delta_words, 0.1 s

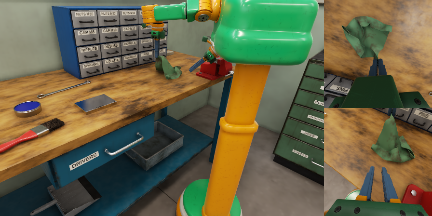R 177 339 1081, -68 71 18, 25 0 97, 20. L -17 292 1166, 0 100 5, -36 5 -93, 2. Camera 1293, 2 48 88, 100 -4 0

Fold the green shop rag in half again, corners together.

R right 16 up 15 near 10 ccw 1 open 22 L right 29 up 43 near 9 tipnear 3 ccw 3 tipright 6 close 1
